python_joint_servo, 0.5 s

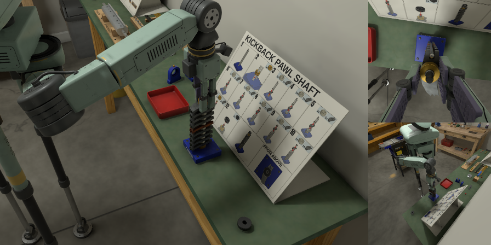R joints 76 112 -70 103 -63 99 7, 658 -130 195, 6 3 -100, 46 -89 0, 27. Torso joints 619. Base. Camera 545 -843 761, 7 74 -67, 100 -9 0
arm.servo_j([1.320, 1.962, -1.224, 1.802, -1.106, 1.723, 0.129])
arm.gripper.move(0.027)
torso.move(0.619)
base.move(0.000, 0.000, 0.000)

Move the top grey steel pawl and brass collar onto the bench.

arm.servo_j([1.265, 2.044, -1.196, 1.662, -1.042, 1.839, 0.092])
arm.gripper.move(0.025)
